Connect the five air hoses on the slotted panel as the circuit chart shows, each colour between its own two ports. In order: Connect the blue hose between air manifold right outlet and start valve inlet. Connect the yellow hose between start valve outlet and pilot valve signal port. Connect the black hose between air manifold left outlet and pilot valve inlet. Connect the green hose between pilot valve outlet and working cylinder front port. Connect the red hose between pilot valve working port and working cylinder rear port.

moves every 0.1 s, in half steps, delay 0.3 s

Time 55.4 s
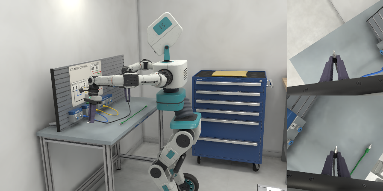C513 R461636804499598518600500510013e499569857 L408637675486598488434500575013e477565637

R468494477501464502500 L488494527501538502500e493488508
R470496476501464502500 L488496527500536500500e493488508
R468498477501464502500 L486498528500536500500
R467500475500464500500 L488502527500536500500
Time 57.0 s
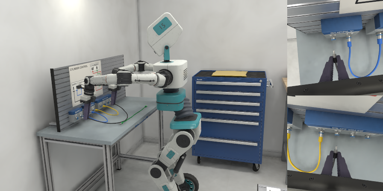C513 R431639788481598509540500591013e490571841 L395639699481598507535500594013e466564648

L500498500500500500500
L500498500
hold
hold
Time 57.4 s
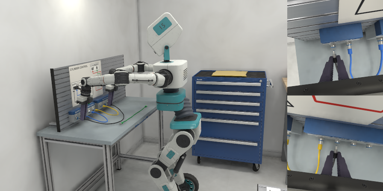C513 R426640790481598508538500593013e490572839 L390640701480598508537500593013e463564652

hold
hold
R499498498
hold
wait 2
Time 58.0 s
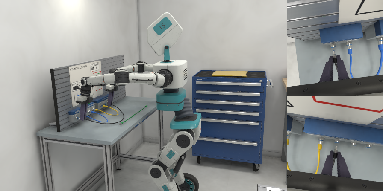C513 R426640790481598508538500593013e490572840 L390640701481598508537500593013e463563652

L498500501
R497500502500498500500 L497500502
R494500506 L493500504500502500500
R493500504 L491500505
R493500504 L491500505
R492500502 L490500503
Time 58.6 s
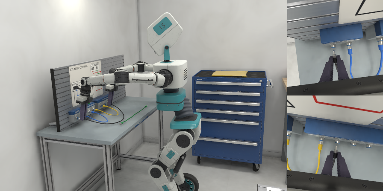C513 R425640790481598508537500593013e490572839 L389640701481598508537500593013e463563653

R490500503 L490500503
R489500504 L490500503
R489500504 L489498504
R486498503 L487498505
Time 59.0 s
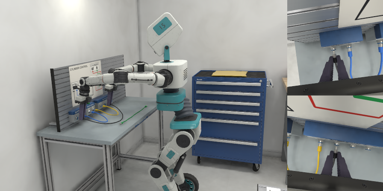C513 R424640791481598508537500593013e490572839 L387640702481598508538500593013e461563655

R484498504 L485498506
R482498505 L483498507
R482498505 L482498508
R479498507 L477500508
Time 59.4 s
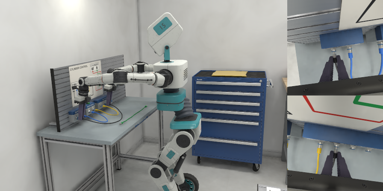C513 R423640791482598508537500593013e489572838 L386640702482598507538500592013e460564657

R474498508 L475500509
R471498510 L472500511
R474498508 L477500508
hold
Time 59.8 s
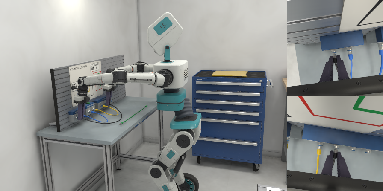C513 R422640792483598507537499593013e489573836 L385640703483598507538500593013e459564659

hold
R484498504500500504500 L485500506502500503500
R492500502499500503500 L492500502501500502500
R497500499498500501500 L498500501
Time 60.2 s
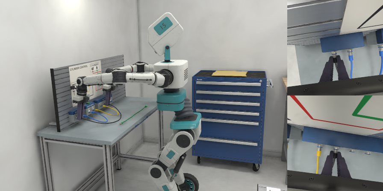C513 R421640792484598507537499593013e488573836 L384640703484598507538500592013e458564660

R502500499 L502500499500500500500
R502500499500500500500
hold
R502500499 L502500499
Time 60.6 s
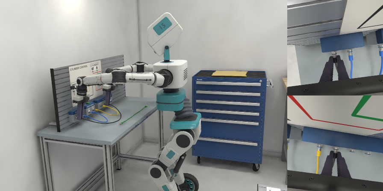C513 R421640792484598507537500593013e489573836 L384640703484598507538500592013e458564659

hold
R503500498499500498515 L502500499500500500515
R502500499 L500500500
R500500500
L498500501
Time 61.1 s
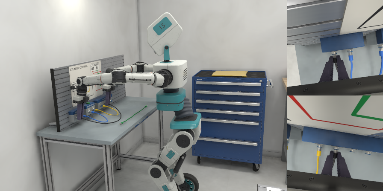C513 R421640792484598507537500593013e489572836 L384640703484598507538500592013e458564659

hold
hold
hold
hold
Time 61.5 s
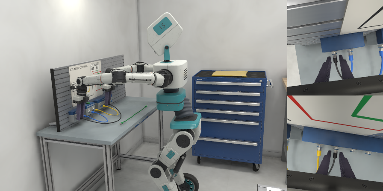C513 R421640792484599506537500593028e489573836 L384640703484598507538500592028e458564659

hold
R506480499500502500500 L508482498500496500500
R517460497500506500500 L517466497500492500500
R537454500500518500500 L532470496500482500500
R551462501500530500500 L547486494500472500500
R557470502500534500500 L553496493500466500500
R559474503502534499500 L556500494500466500500
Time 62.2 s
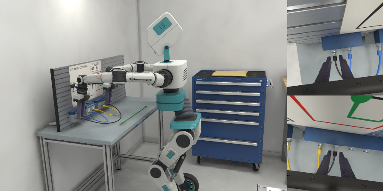C513 R422635792484599507539500592028e489570837 L386636703484598506535500594028e460562658

R560480508502536499500 L555502496499466498500e523490476
R560488509499536498503 L555502499501464497503
R559496515499536498500 L554502502502464499500
R560500517499534498500 L555504503500466500500
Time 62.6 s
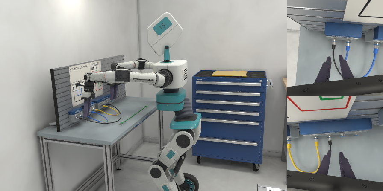C513 R434628792486598511560500580028e492566843 L397634701482598502512500599028e465561650

R559506519501534497500 L554506506499466498500
R559512524502536499500 L553506509501466497500
R560516526500536500500 L553506509501466497500
R560516526499536498500 L553506509500466500500
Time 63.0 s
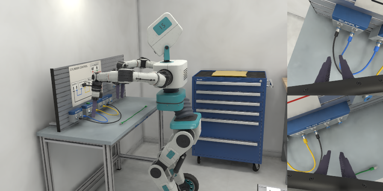C513 R448627794489598514579500561031e495564849 L409635701482598497485500599028e469560646

R560516526501536497500 L552506510500466500500
R558518525501536497500 L552506510499466498500e502492499
R558518525499534498500 L553506509501466497500e501490502
R560518526499534498500 L553504509502466499500
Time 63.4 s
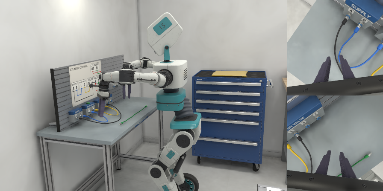C513 R461630799493598516593501537031e499565856 L421636703483598493460500592031e471560644

R560516526502536499500 L553506509500466500500
R559516527502536499503 L552506510499466498503
R559518527500536500500 L553506512499466498500
R560520526499536498500 L553508512500466500500
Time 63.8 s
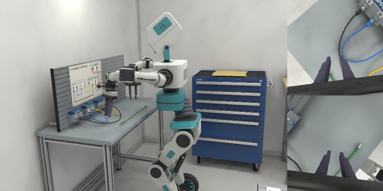C513 R473633804497599517599500514031e504567863 L431637704486598489440500580031e472559643

R560524526499534498500e533504530 L553514509502466499500
R556528526502532499500e531506526 L551522508502466499500
R545532518502526499500e523518521 L541528507499472498500e489500509
R532532512499518498500 L528530505499482498500e488496511
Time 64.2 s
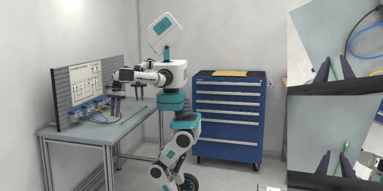C513 R488638810503599517598500483034e511570870 L445639706489598485419500559034e470559645

R516520507499510498500 L514520504502490499500
hold
L500500500
hold
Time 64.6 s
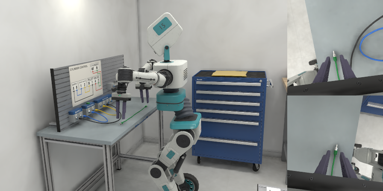C513 R498644814506598516593500463034e517572875 L454644708493598483409500541034e468559647

hold
hold
R497518499 L498516501
R497534499501500502500 L496532500500498500500
R498536501 L497536499
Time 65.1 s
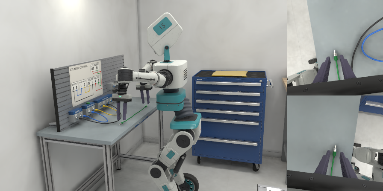C513 R499645814507598516593499462034e517573875 L454645708493599484408500540034e469559647

R500530500 L498530501
R502518499 L500516500
L500504500
hold
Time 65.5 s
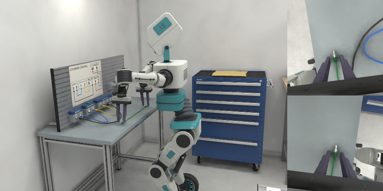C513 R498651815507598517593500462034e517576875 L454651708494599484408500539034e467561648

R500500500500502500466 L500500500500500500466
hold
hold
hold
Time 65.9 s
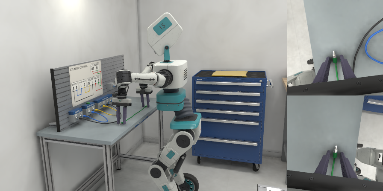C513 R498653814507598516592500462034e516578874 L454653708493599484408500539034e467562648

hold
hold
hold
hold
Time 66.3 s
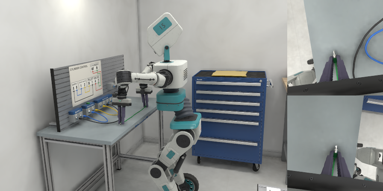C513 R498653814507598516592500461013e516578874 L454653708494598484408500539013e467562648

R497476495500494500500 L504478507498506501500
R494452490500486500500 L506454515499512503500
R488440491500480500500 L505440529501520502500
R484438500500474500500 L501440546501526502500
R478450515500468500500 L495454565501530502500e472460552
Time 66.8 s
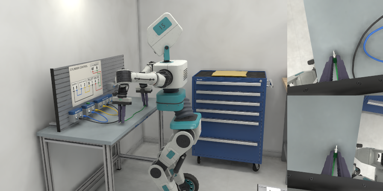C513 R498649814506598517593500464013e516577874 L454650709492598484409500542013e467561648

R473466529502466499500 L492472578501534502500
R470474536502466499500 L490480584501536502500
R471474537502464499500 L490484584501534502500
R471472537500464500500 L489486587504534502500
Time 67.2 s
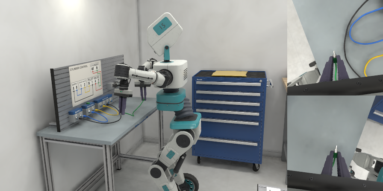C513 R494637815502598518599500486013e516570874 L454638720487598487420498560013e464554655

R470474536501464502500 L489488587504536502500e478488567
R470474536503464501500 L489490587504536502500e482488565
R469472538503464501500 L489492587504534502500e484496564
R469472538500466500500 L489496587504534502500e485502563
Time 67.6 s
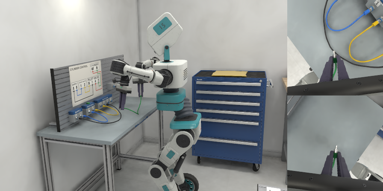C513 R488631824498598518599500513013e522567878 L452635740483598491439496579013e457550671

R471474537500466500500 L489500587505536504500e489502561
R470474536501464502500 L490500588506536503500
R470472536503464501500 L489500587505534502500
R471472537503464501500 L489500587503534501500
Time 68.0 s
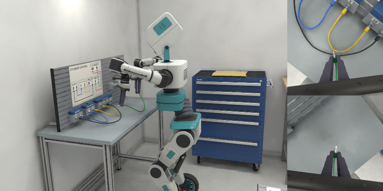C513 R482626831493598518593500536013e528566881 L451634756481598497459495591013e453549687

R471472537501464502500 L490502588504536502500
R471474537501464502500 L492504587505536502500
R470474536500464500500 L489504587505536502500
R470474536500464500500e516490505 L488508585505534502500
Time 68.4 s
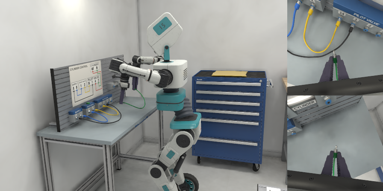C513 R474619840488598516578500563013e534565883 L449634778480598506488492599013e452551700

R470474536501464502500 L489512587505534502500
R468474537501466502500 L487516583505534502500
R463478537501468502500 L483518579503532501500
R458488531501476502500 L470516561503522501500
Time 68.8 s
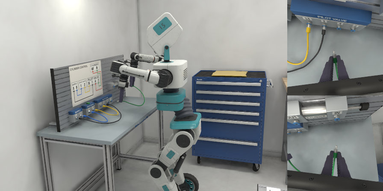C513 R468613849484598511557500582013e538564885 L447635798482597514516489598013e452556713

R454500524503488501500 L460512539503512501500
R456506516503494501500 L457510522503506501500
R463506512501496502500 L462508514503504501500
R480504509 L480504509
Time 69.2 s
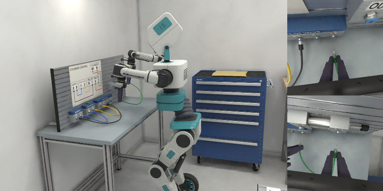C513 R460610856481598508539500592013e537564885 L443639813486597519535487593013e454562725

L494500501
hold
hold
hold
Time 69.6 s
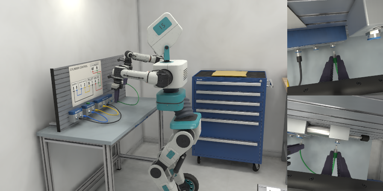C513 R453611859481598508537500593013e533564883 L436640816486597520538486592013e455566728

L500500500
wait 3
R497500502 L497500502
R495500503 L493498504
R492500502 L493498504
R492500502 L493500504
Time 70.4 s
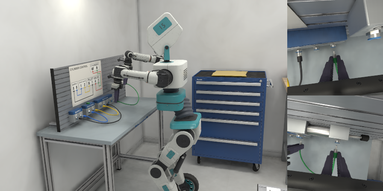C513 R454611859481598508537500593013e533564883 L436640816486597520538486592013e455566728

R492500502 L490500503
R490500503 L489500504
R490500503 L491500505
R489498504 L490500503
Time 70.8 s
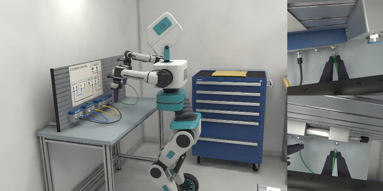C513 R452611859481598508537500593013e532564883 L435640817486597520537486592013e455566729

R486498503 L488500507501500502500
R484498504 L486500508
R482500505 L483500507
R481500506 L482500508
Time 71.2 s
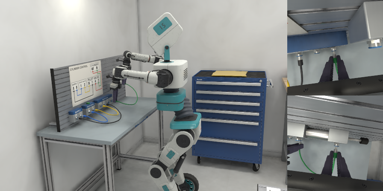C513 R451611860482598508537500593013e531564882 L433640817487597520537487592013e456567731

R478500506 L480500509
R474500508 L476500511
R471500510 L475500512
R474500508 L475500512
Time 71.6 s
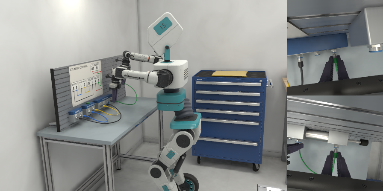C513 R450611861483598508537499593013e529564881 L432640818487597519537487592013e457568732

L478500510
hold
hold
R482500505500500504500 L486502508504500502500
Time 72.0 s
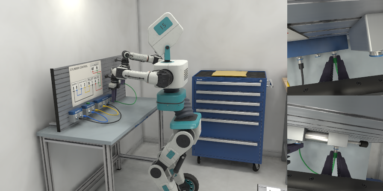C513 R449611861484598507537499593013e528564880 L431640818488597519537487592013e457568734

R490500503 L493502504503500501500
R496500500499500503500 L498502501502500499500
R501500497498500501500 L502502499
L502502499
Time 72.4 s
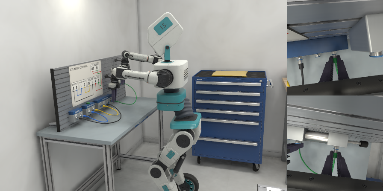C513 R449611861484599507537499593013e527564880 L431640818488598519537487592013e457568734

hold
L502502499499500498500
hold
hold
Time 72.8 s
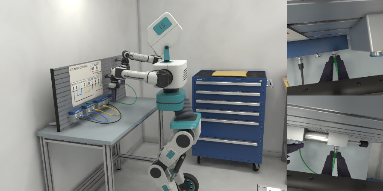C513 R449611861484598507538500593013e528564881 L431640818488597519537486592013e456568732

R499500498499500498515 L502502499499500498515
L500502500
hold
R498500501
hold
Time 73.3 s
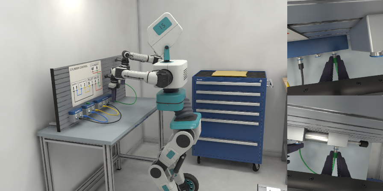C513 R449611861484598507538500593013e528564881 L431640818489597519537486592013e457568733

hold
hold
hold
R511482496 L509480492
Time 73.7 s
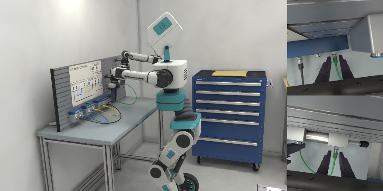C513 R449611861484599506538500593028e528564880 L431640818489598519537486592028e457568733

R525464491500502500500 L521464481500496500500
R530464488501506502500 L524460466498484497500e491464468
R528478489500510500500 L523470455496472493500e493464467
R525490491499514498500 L520480454495468491500
R522496490500514500500 L517484453497466490500
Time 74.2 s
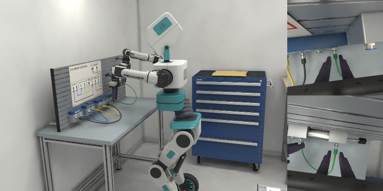C513 R452606859484598507539500592028e529563881 L434635815489598519534486593028e456565730

R522496490500514500500 L515486453497466490500
R523496492499514498500 L516486454497466490500
R521498493499514498500 L516486454499466489500
R520498491500514500500 L516486454500466491500
